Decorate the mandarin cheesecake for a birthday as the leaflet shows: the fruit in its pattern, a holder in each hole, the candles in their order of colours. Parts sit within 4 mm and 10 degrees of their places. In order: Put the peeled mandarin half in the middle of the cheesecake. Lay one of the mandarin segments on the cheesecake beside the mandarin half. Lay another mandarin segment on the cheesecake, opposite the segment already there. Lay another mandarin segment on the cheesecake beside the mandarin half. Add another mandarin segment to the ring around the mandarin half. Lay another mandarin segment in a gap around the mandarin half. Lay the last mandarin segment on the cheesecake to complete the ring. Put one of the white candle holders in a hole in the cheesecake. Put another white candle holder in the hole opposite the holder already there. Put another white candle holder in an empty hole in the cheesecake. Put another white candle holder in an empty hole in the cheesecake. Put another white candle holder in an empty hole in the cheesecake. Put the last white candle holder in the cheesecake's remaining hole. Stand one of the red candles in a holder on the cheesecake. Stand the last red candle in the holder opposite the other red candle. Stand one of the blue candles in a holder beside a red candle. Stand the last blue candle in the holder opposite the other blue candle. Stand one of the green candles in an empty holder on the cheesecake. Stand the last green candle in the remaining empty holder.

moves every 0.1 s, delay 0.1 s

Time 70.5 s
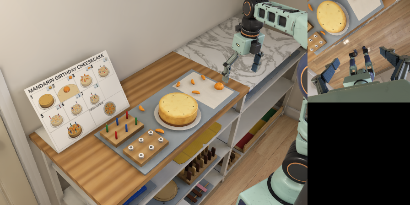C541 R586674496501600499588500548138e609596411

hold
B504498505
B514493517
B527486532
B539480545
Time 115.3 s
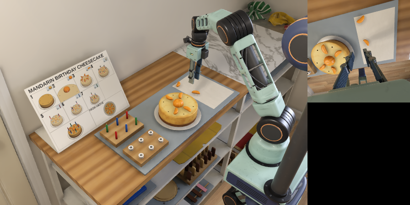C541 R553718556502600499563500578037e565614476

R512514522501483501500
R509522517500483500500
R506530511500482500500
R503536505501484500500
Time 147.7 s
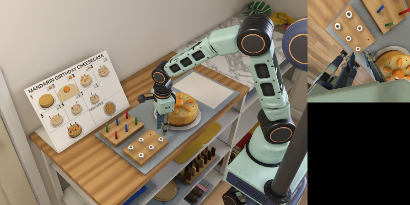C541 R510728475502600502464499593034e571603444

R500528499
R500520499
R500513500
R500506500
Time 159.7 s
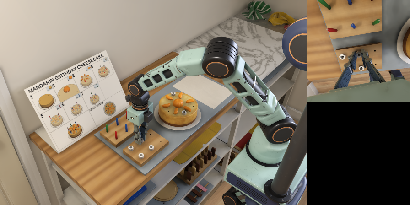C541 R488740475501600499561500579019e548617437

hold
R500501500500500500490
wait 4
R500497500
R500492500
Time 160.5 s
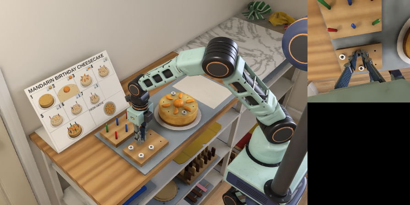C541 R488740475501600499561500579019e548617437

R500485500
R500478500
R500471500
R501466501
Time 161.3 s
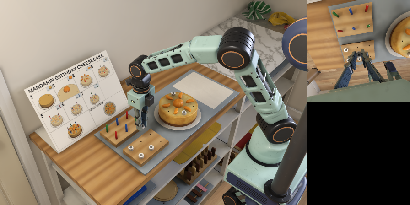C541 R490718476501600500561500579019e559609437

R527494532e510494509
R528498532
R526500530
R525500530
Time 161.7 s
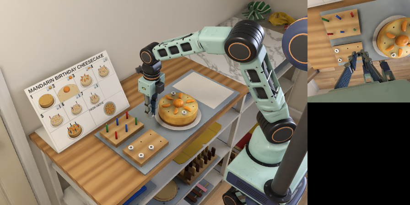C541 R501714489501600499561500579019e564606442

R523499529
R523500526
R521501524
R519502522
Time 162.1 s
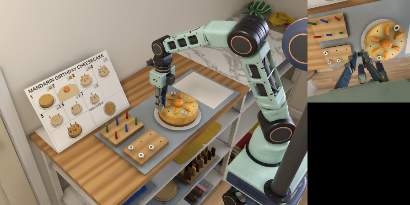C541 R511714501501600499561500579019e567605446

R516506518
R512510514
R507513509
R503514505
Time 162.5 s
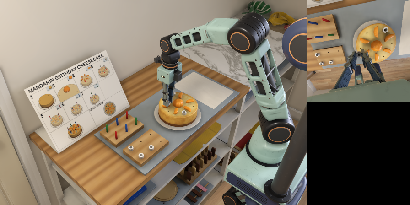C541 R518716509501600499561500579019e568605450

R501513502
R500511501
R500508500
R500505499
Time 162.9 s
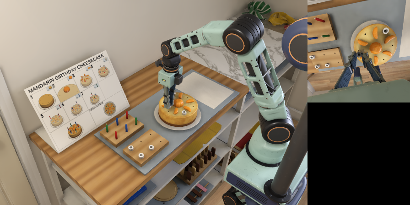C541 R519722511501600499561500579019e565606451

hold
hold
hold
R499501501
R499503501
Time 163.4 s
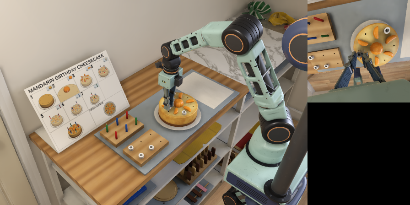C541 R519723511501600499561500579019e565607452

R500505500
R500505499
R500505499
R500504500
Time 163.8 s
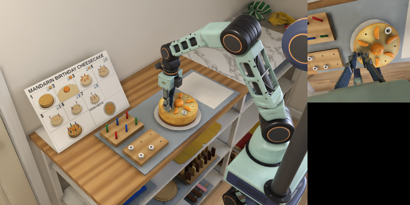C541 R519725511501600499561500579019e564607452

R500503500
hold
hold
hold
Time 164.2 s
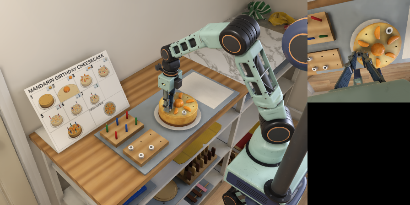C541 R519726511501600499561500579019e563608452

R500502500
R500504501
R500506501
R500506500
R500505500
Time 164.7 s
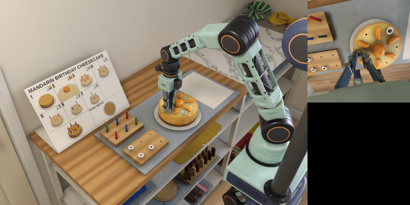C541 R519727511501600499561500579019e562608453

R500504500
R501504500e496502498
R501505500
hold
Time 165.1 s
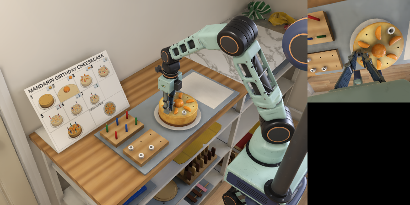C541 R519729511501600499561500579019e561609453

hold
hold
R500503500
R500502500500500499514
R500502500500500500508
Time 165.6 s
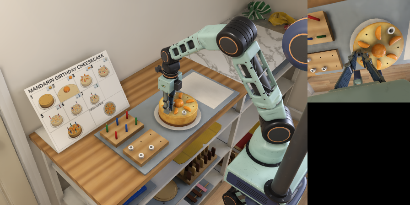C541 R519729511501600499561500579019e561609452

R500501500
hold
hold
hold
R500495500
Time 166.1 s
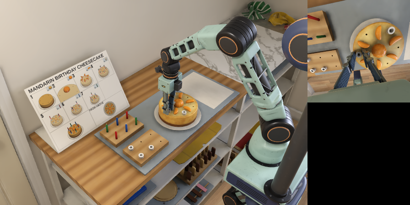C541 R519729511501600499561500579027e561609452

R499488500
R498479498
R497475493500500499508
R492479480
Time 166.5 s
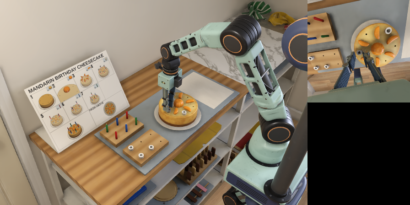C541 R518723510501600499561500579027e563607451

R487486467500501500500
R483493459500502500500
R482498457
R482502456500502500500
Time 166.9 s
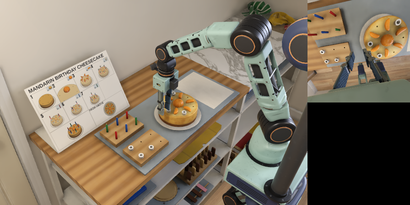C541 R512717495501600500562500578035e569604445

R483503456
R483502457499502500500
R482503459e496503484
R483510462499501500500
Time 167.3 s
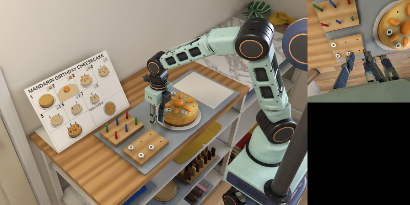C541 R505718477501600500565499576035e570603439

R485517466500501500500
R490524479500501500500
R495529491499501500500
R498528498499501501500
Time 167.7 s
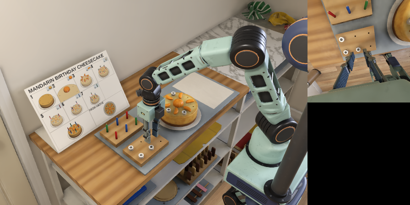C541 R499727464502600500566499575035e564606433

R500524500
R501520499
R501517500
R501512500
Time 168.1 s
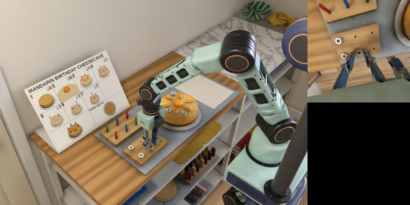C541 R499737464501600499566500575035e558610433

R501507500
R501503500
hold
hold
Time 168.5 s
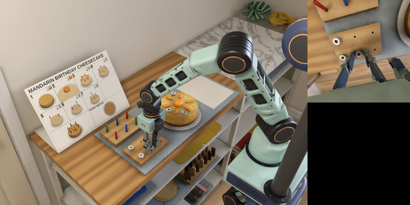C541 R499740464501600499566500575035e557611433

hold
R500500500500500500478
hold
hold
hold
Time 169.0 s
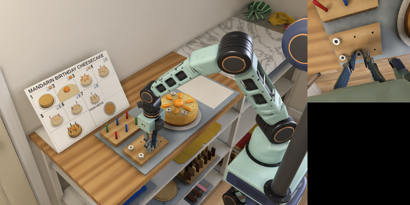C541 R499740464501600499566500575020e557611433

hold
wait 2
R500500500500500500490
hold
hold
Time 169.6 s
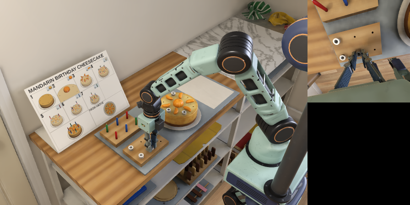C541 R499740464501600499566500575019e557611433

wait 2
R500496500
R500492500
R500485500
R500479500
